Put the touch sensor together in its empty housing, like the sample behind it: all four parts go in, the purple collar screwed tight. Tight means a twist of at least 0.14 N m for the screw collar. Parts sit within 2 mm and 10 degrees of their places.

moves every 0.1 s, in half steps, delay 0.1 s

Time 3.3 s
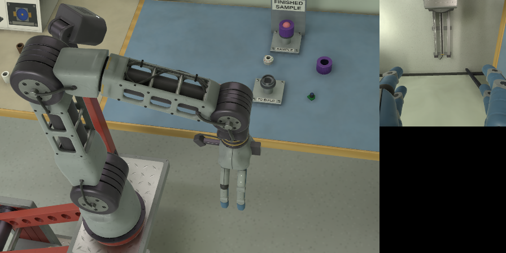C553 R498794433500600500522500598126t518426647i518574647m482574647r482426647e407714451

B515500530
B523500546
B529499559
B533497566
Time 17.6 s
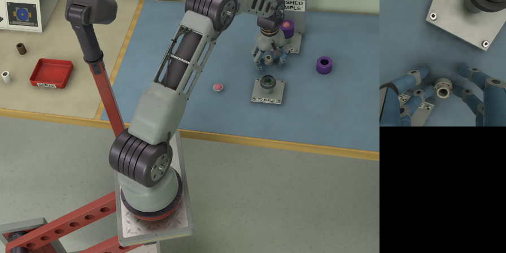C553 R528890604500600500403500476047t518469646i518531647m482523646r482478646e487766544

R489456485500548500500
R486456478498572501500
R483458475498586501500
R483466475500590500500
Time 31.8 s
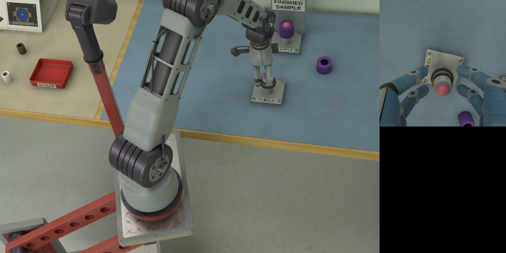C553 R520870573503600503496497600046t518469646i518531646m482532646r482467646e478739521

R550462516498472501500t500492500i500509500m500507500r500493500
R581474527498454501500
R597492536498444501500
R601512540497442499500
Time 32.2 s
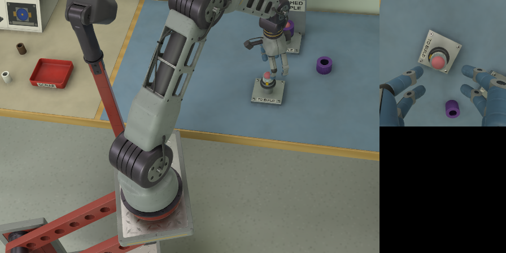C553 R532863577502600502472498596063t518461646i518539646m482539646r482461646e481740521

R602526542497442499500
R601532540498442501500
R597538542498444501500
R596544543500446500500
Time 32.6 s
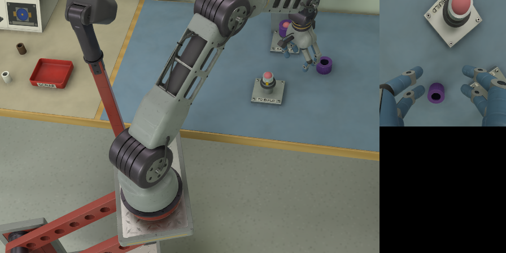C553 R554869586500600501435500576064t518460646i518540646m482539646r482460646e494755528

R584546541500450500500
R570544534499458498500
R547534524499472498500
R527526513502484499500
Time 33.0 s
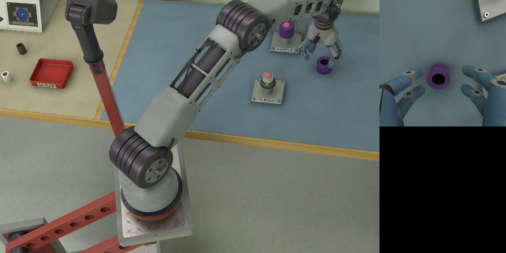C553 R570878594500600500413500550064t518460646i518540646m482539646r482460646e506776534

R513514505
hold
hold
hold
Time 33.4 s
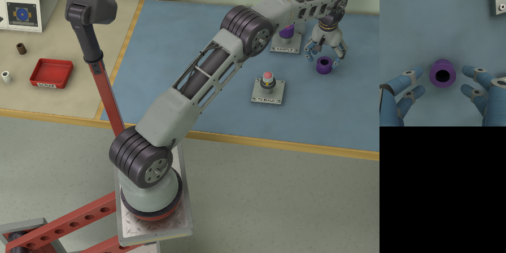C553 R573880595500600500411500546064t518460646i518540646m482539646r482460646e509783535

R500518500t500503500i500497500m500497500r500503500
R500536500t500507500i500493500m500493500r500507500
R500538500t500510500i500490500m500490500r500510500
R500522500t500511500i500489500m500489500r500511500
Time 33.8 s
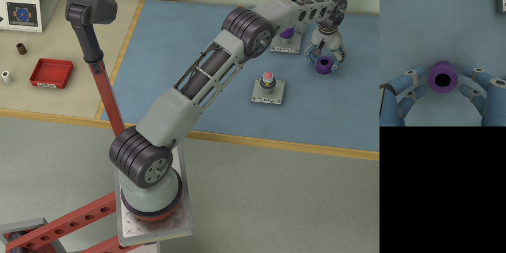C553 R573885595500600500411500546055t518465646i518536646m482535646r482464646e509784536

R500510500t500503500i500495500m500495500r500505500
Rt500514496i500480495m500480494r500520495
Rt500502500i500499500m500498500r500501500
Rt500501500i500499500m500499500r500501500
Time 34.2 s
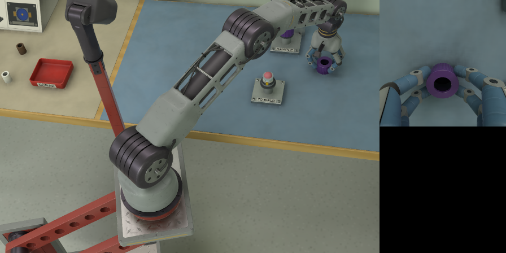C553 R573887595500600500411500546034t518475646i518525645m482524645r482475645e510786536

Rt500509498i500486497m500487497r500513497
Rt500518494i500474491m500474491r500525491
R499498498r500525491
R491484495500494500500t500514495i500480493m500480493r500520493
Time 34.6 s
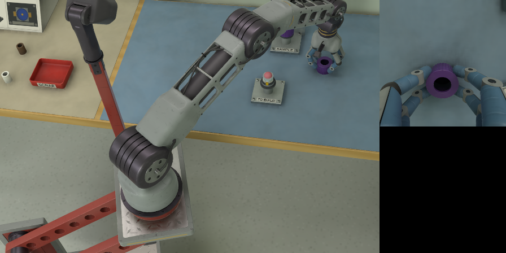C553 R573887595500600500411500546032t519475646i518524646m482523646r482476645e509786536

R478464489500486500500t499511497i500485495m500485495r500516495
R453444481500470500500t499508497i500488496m500488496r500513496
R431432470500458500500t499507498i500489497m500490497r500511497
R417428463500448500500t500506498i500490497m500491497r500510497
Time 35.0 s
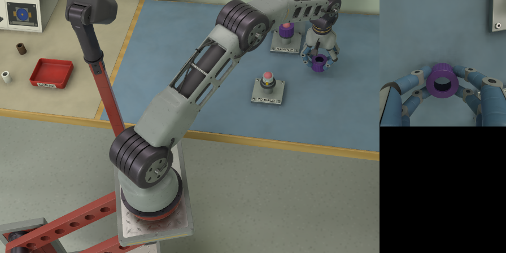C553 R566879592500600501405500532033t519475646i518524646m482524646r482476646e506776534

R414432460498444501500t500507498m500490497
R411438459498442501500r500511497
R408444460498442501500t500508498i500488497m500488497r500512497
R405454459498440501500
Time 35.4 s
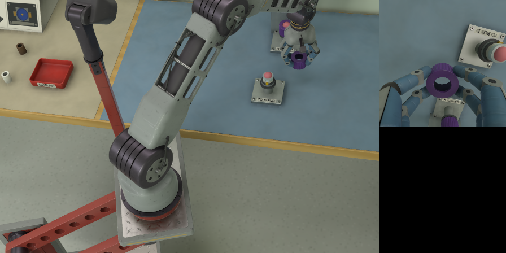C553 R547865583500600500400500491034t519475646i518524646m482524646r482475646e493754527

R405466459498440501500
R415490462500446500500t499508498m500489497
R429510469501456502500
R456524482499472503500t499507498i500490497m500490497r500511497
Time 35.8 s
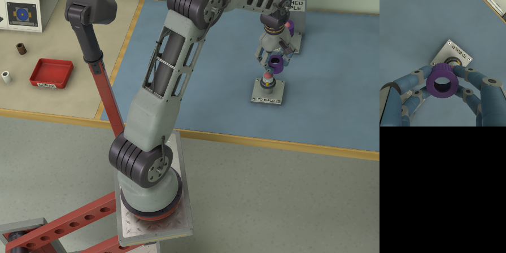C553 R529860575501600501412501452033t519475646i518524646m482524646r482475646e481739519

R482526492498488501500r500510497
R497520497t500506498i500491497m500491497
hold
hold
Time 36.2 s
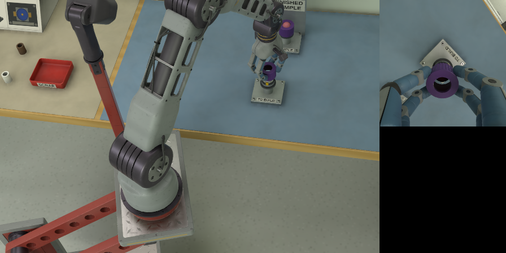C553 R524865573500600500417500444034t519475646i518524646m482524646r482475646e479738520

Rt499508498i500488497m500489497r500512497
R500504500503500501500i500487496m500487496r500513496
R499508498506500500500t499509497
R498510496506500498500
R498510496506500498500t500509498
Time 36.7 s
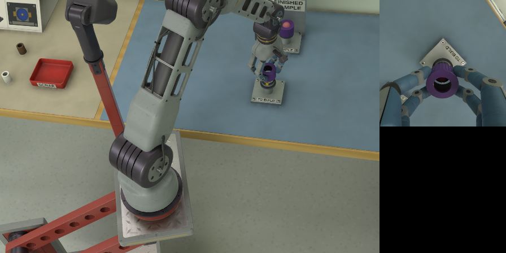C553 R524866573500600502417502444033t518475646i518524646m482524646r482475646e479738519

R499512498506500500500
R499512498506500500500
R497512499506500498500
R497510499t500507498i500489497m500489497r500511497
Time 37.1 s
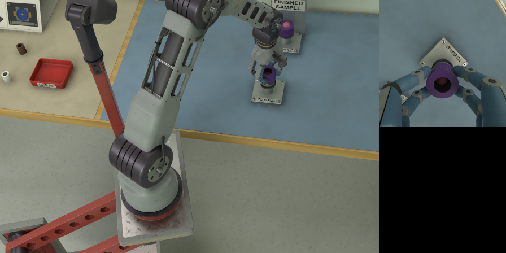C553 R524868573501600507417505444033t519475646i518524646m482524646r482475646e480738519

R500508500i500490497m500490497r500510497
R502506504498500501500t499506498i501491498m501491498r501509498
R500504506494500502500
R500504506490500502500
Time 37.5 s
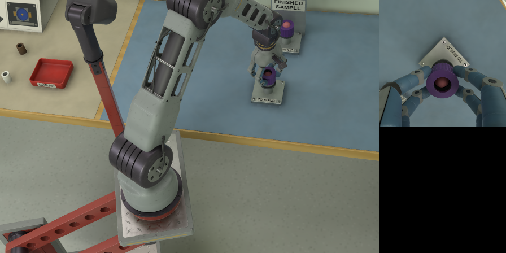C553 R524870573502600506417505444034t519475646i518524646m482524646r482475646e480739519

R502506504488500503500r501510497
R501508502
R501510502t500507498i501490497m501490497
R498510501
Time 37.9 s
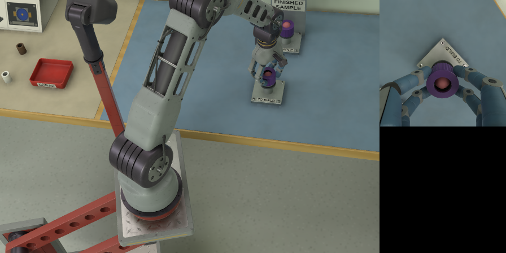C553 R524871573500600500417500444034t518475646i518525646m482524646r482475646e481741522

hold
hold
hold
R500500500500516500500t499506498
R500500500500536500500t499505499i501492498m501493498r501508498
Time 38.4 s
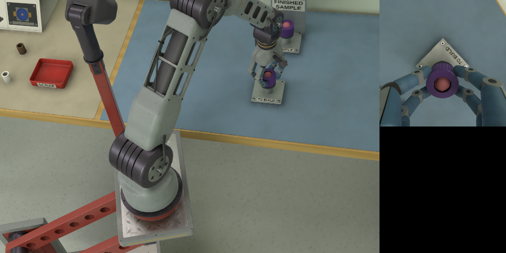C553 R524872573500600500417500444034t519475646i518524646m482524646r482475646e482742523

R500500500500560500500t499504500i501494499m501494499r501506499
R500500500500580500500t500504499i501495499m501495499r501505499
R500502500500598500500t500503499i501495499m501495499r501505499
R500502500500608500500t500502499i501497499m501497499r501503499
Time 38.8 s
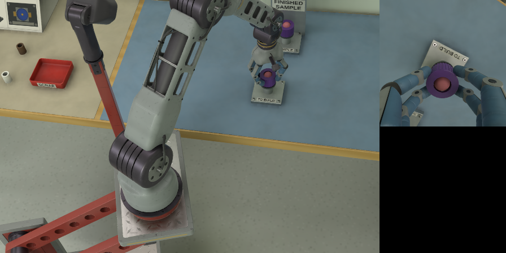C553 R524872573500600500402500481034t518474646i518525646m482524646r482475646e482742523

R500502500500614500500t500501500i501498500m501498500r501502500
R502502499500614500500t500502499i501497499m501497499r501503499
R502502499501614502500t500504499i501495499m501495499r501506499
R502502499501614502500i501495499m501495499r501506499
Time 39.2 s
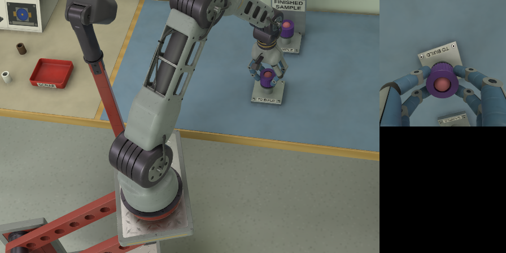C553 R524872573501600500419500559035t519474646i518525646m482525646r482474646e482742523

R500500500500614500500t499505499i501493498m501493498r501507498
R500500500500614500500i501493498m501493498r501506498
R500502500500614500500t500504499i501493498m501493498
R499500498500614500500t500503499i501494499m501494499r501505499
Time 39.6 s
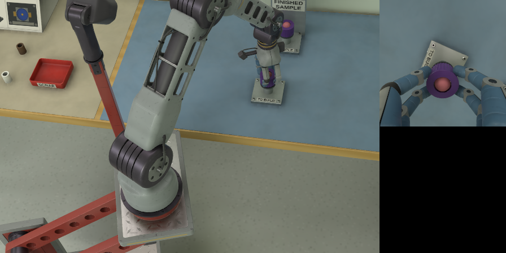C553 R524872573500600500489500599034t518475646i518525646m482525646r482475646e482742523

R500500500500614500500i501495499m501494499r501505499
R500500500500614500500i501494499m501494499r501506499
R500500500500614500500i501494498m501494498r501506499
R499500498500614500500
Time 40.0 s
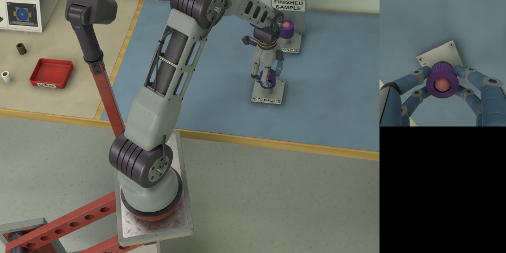C553 R524872573500600500567500575035t519474646i518525646m482524646r482475646e482742523

R500502500501614502500
R500502500500614500500t500504499i501493498m501493498r501507498
R500500500500614500500t500505499i501492498m501492498r501507498
R500500500500614500500i501492498m501492498r501508498
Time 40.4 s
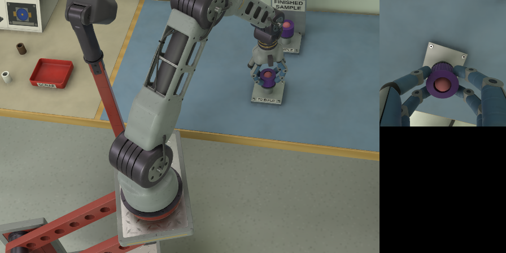C553 R524873573500600500600500501035t519474646i518525646m482524646r482475646e482742523

R500500500500614500500i501492498m501492498r501508498
R500500500500614500500i501492498m501492498r501508498
R500500500500614500500i501493498m501493498r501508498
R501500502499614498500
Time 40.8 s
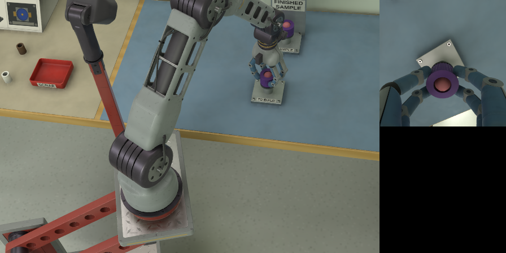C553 R524873573499600500567500426034t519475646i518525646m482524646r482475646e482742523

R501500502499614498500i501493499m501493499r501507498
R500500500500610500500t499504499i501493499m501493499r501507498
R502500499500596500500i501493499m501493499r501506499
R502500499500574500500i501494499m501494499r501506499
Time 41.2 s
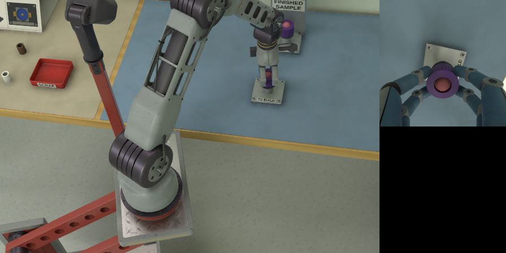C553 R524873573500600500491500400034t519475646i518525646m482525646r482475646e482742523

R500500500500542500500t500503500i501495499m501495499r501505499
Ri501495499m501495499r501505499
Rt500502500i501496499m501496499r501504499
Ri501497499m501497499r501503499
